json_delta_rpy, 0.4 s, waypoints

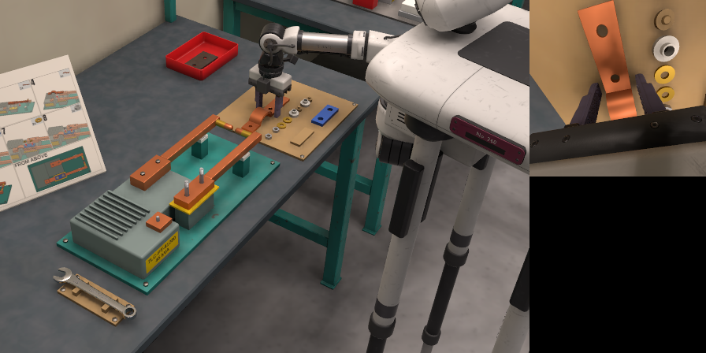R 749 -139 872, 0 0 -100, -98 -18 0, 50. Base. Camera -383 1175 2044, 51 -59 -63, -73 -68 5

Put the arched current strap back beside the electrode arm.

{"arm": {"position": {"x": -0.1, "y": 0.0, "z": -2.5}, "rotation": {"roll": -0.1, "pitch": 0.0, "yaw": 0.0}, "grip": 0.09}, "base": {"forward": 0.1, "left": 0.0, "turn_left": 0.0}}
